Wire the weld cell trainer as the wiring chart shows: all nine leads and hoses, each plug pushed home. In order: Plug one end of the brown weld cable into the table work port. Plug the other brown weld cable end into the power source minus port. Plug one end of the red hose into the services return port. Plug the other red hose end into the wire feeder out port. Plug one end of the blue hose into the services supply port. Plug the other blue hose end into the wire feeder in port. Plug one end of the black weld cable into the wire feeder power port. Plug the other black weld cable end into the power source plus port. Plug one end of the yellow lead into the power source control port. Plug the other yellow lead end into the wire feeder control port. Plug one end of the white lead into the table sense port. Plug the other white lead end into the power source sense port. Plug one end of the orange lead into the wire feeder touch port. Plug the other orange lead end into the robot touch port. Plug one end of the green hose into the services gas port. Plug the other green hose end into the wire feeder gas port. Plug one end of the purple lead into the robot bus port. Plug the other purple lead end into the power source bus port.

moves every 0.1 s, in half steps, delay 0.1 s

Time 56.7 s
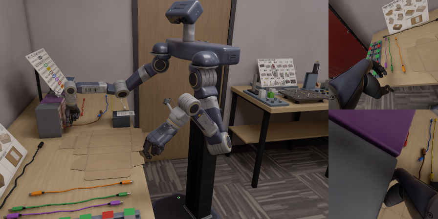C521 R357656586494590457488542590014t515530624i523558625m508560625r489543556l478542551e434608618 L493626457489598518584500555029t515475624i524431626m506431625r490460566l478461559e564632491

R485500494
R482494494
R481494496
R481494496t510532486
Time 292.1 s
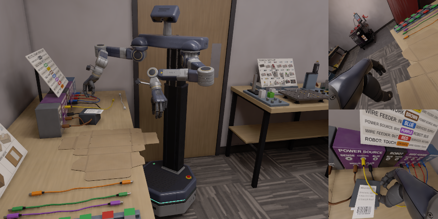C521 R377626642511596474406519530026t514526625i523567626m507567625r490540566l479540559e380562720 L489629567496600491464507593052t515491624i523423626m506424626r490460566l479461559e558576579

R530500546500416513500m500501500e539484601 L495500509t500489500i500506500m500506500
R530502546498416514500e550486607 Lt500489500i500505500m500504500
R530500546497418512500t501499500i500501500e561484606 Lt500497500
R528500542494420511500e567476597 Lt500497499i500505499m500504499r500500499
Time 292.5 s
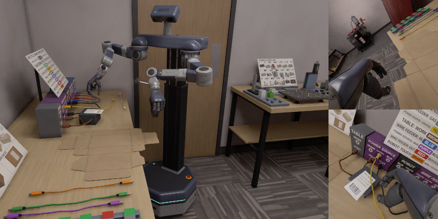C521 R383627652515597484406509467027t514526625i523568626m507568625r490540566l479540559e388559743 L488629569496599491467507594030t515477625i523432626m506433626r490460566l479461559e556576578

R525502539493426510500e565464578 Lt500497500i500501500m500500499r500500499
R520500533493440508500e552458546 Lt500495499i500502499m500502499
R514498525494454505500e536460525 Lt500488498i499505499m500504499r500500498l500500498
R508498512496476502500e517476512 Lt500499500i500500499m500500501r500500501l500501500
